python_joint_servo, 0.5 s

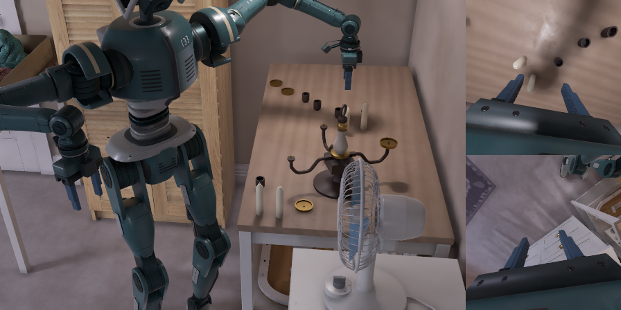R joints 79 95 -73 130 -88 89 -161, 316 -376 1082, 9 2 -100, -29 96 -1, 60. L joints 60 114 -87 83 106 -67 12, 175 696 999, 0 1 -100, -72 69 0, 76. Torso joints 486. Base. Camera 1464 -779 1940, -68 50 -54, 61 79 -3
right.servo_j([1.377, 1.655, -1.278, 2.276, -1.528, 1.555, -2.811])
right.gripper.move(0.060)
left.servo_j([1.045, 1.995, -1.519, 1.441, 1.847, -1.173, 0.206])
left.gripper.move(0.076)
torso.move(0.486)
base.move(0.000, 0.000, 0.000)

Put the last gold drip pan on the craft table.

left.servo_j([1.012, 1.793, -1.312, 1.469, 1.719, -1.298, 0.346])
